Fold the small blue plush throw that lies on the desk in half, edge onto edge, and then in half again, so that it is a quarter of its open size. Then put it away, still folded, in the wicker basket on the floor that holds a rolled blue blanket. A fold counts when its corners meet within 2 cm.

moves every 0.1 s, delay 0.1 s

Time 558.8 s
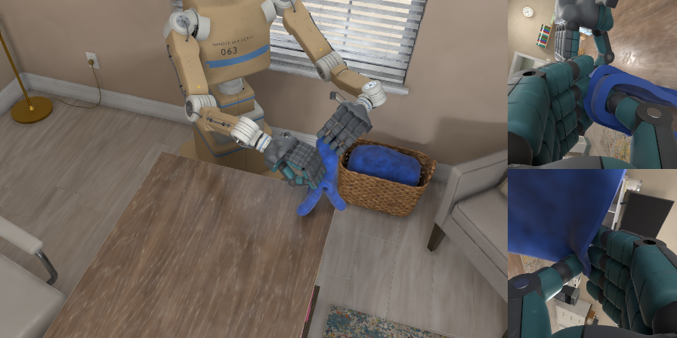C547 R551789506584531455535406500002t500475677i543502683m514502683r486502683l457502683e452795601 L566784540436518425479589539002t500519680i543492684m514492684r486492684l457492684e580794666

hold
hold
hold
hold
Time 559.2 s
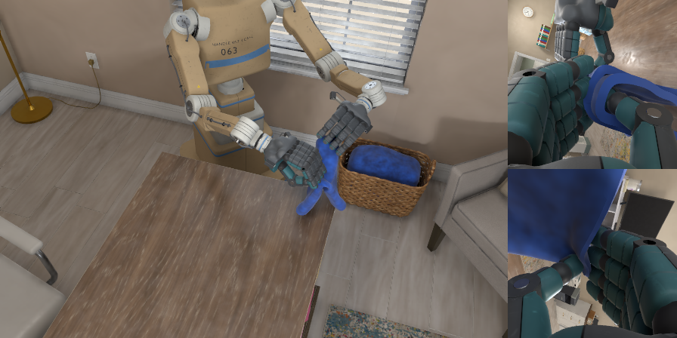C547 R551789506584531455535406500002t500475677i543502683m514502683r486502683l457502683e452795601 L566784540436518425479589539002t500519680i543492684m514492684r486492684l457492684e580794666

hold
R506498502500501499500 L506497504500499501500
R513497503500502498500 L513496505500498501500
R517497504500503498500 L518496505500497500500
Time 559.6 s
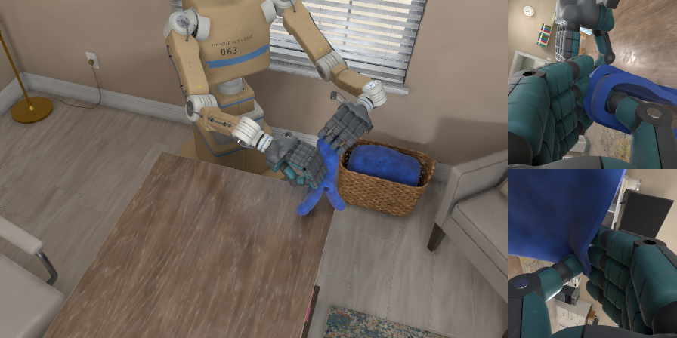C547 R554788506584530454534406499002t500475677i543502683m514502683r486502683l457502683e454795601 L569783541437517424477589539002t500519680i543492684m514492684r486492684l457492684e581794666

R519497505500503498500 L519495505500497500500
R520496505501503498500 L519495505500497500500
R520496505501503498500 L520496505500497500500
R519496504501503497500 L520496505500497500500
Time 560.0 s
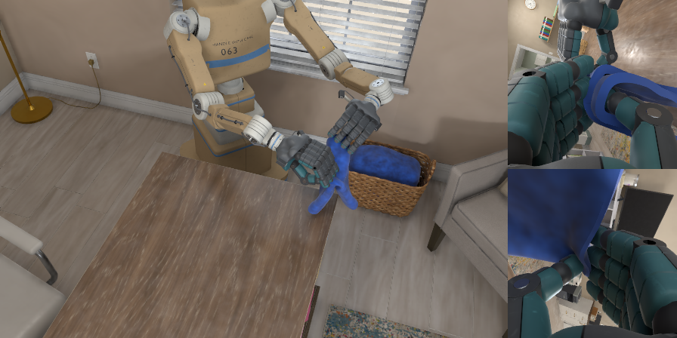C547 R563788507582529451531405496002t500475677i543502683m514502683r486502683l457502683e460793603 L578783541440517422476589538002t500519680i543492684m514492684r486492684l457492684e584792668

R519497505501503497500 L519496505500497500500
R519497505500503498500 L519496505500497500500
R519496506500503498500 L519496505500497500500
R519496505500504498500 L519497505500497500500
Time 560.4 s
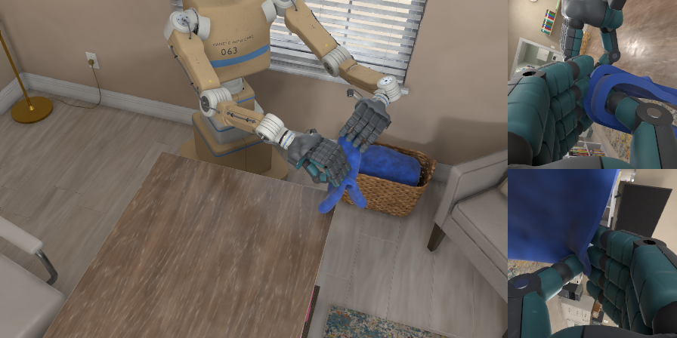C547 R572787508581526448527404494001t500475677i543502683m514502683r486502683l457502683e467790605 L587782542443517419474589537002t500519680i543492684m514492684r486492684l457492684e587789669

R518498506500504498500 L519498505500497500500
R518498506499503498500 L518498505500497500500
R518500506499503499500 L518498505500497500500
R518500506499504499500 L518500505500497499500
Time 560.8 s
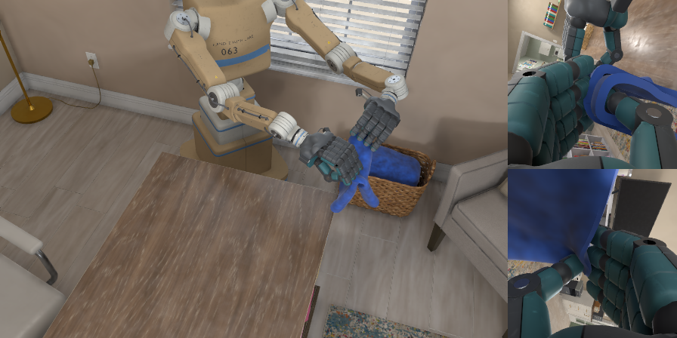C547 R581788509579524444525403493001t500475677i543502683m514502683r486502683l457502683e474786608 L596782543447517417473589536002t500519680i543492684m514492684r486492684l457492684e590786670

R516502507499504499500 L516501506500497500500
R511505506499503499500 L512506505500497500500
R506509505499502499500 L507510504
R500511505 L502511503
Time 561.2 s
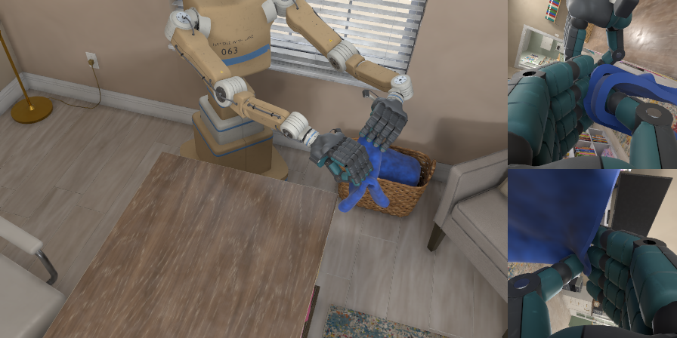C547 R588791509577523440523403493001t500475677i543502683m514502683r486502683l457502683e480782610 L603786544449517416472589535002t500519680i543492684m514492684r486492684l457492684e591784671

R497510505 L499509503
R495508505 L497508504
R495507506 L497508504
R495508506 L497508504
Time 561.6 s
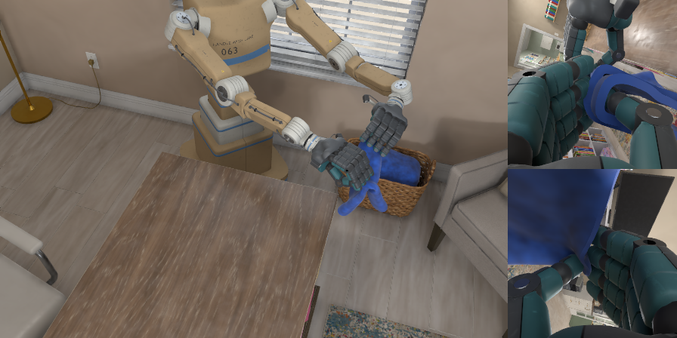C547 R589796509577522440523403493001t500475677i543502683m514502683r486502683l457502683e480783611 L603791544449517415472589535002t500519680i543492684m514492684r486492684l457492684e591785670

R496507506500499499500 L497508504
R495507506 L497508504
R494506505 L496507504
L496503504
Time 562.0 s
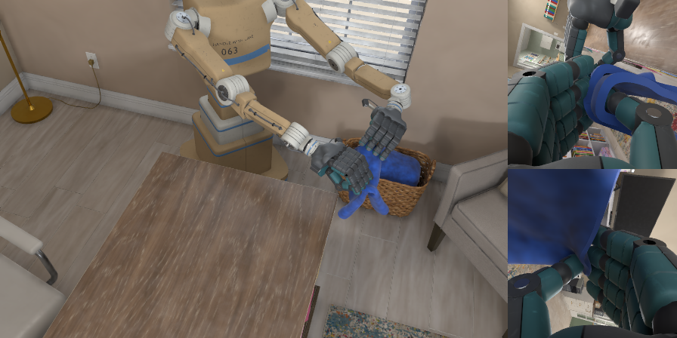C547 R589801509578522441522403493001t500475677i543502683m514502683r486502683l457502683e481781611 L603795544449517415472589535002t500519680i543492684m514492684r486491684l457492684e590786670

hold
R493496507
hold
hold
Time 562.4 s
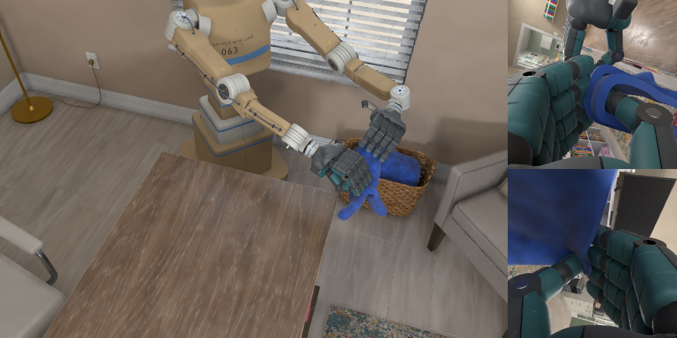C547 R589801509578522441522403493001t500475677i543502683m514502683r486502683l457502683e482780611 L603796544449517415472589535002t500519680i543492684m514492684r486491684l457492684e590786670

R493496507
hold
hold
hold
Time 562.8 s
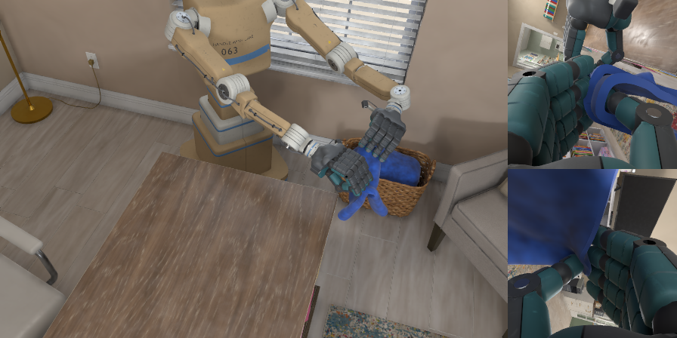C547 R589801509578522441522403493001t500475677i543502683m514502683r486502683l457502683e481780611 L603796544449517415472589535002t500519680i543492684m514492684r486491684l457492684e590786670

hold
hold
hold
hold
